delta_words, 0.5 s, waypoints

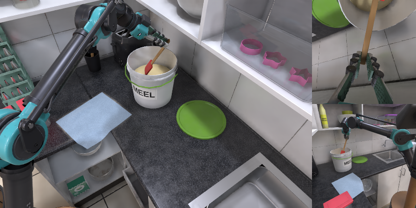R 32 468 792, 71 65 28, -8 -31 95, 15. Camera 1741, 0 73 68, 100 0 0

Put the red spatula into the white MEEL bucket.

R right 29 down 92 away 76 tipnear 13 ccw 4 tipright 15 close 14
